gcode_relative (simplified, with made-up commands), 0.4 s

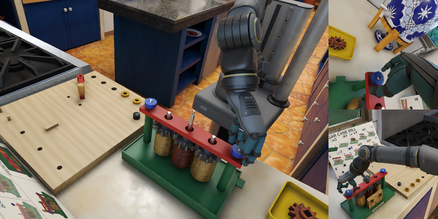R 504 204 163, 0 0 -100, 57 82 0, 29, tips 13 11 105, 12 68 105, 5 37 62. Base. Camera 846 267 471, -63 -48 -61, -67 74 11

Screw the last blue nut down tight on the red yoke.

G91 G1 X-1.3 Y0.4 Z12.8 A0.4 B-0.3 C-9.5 S30.0
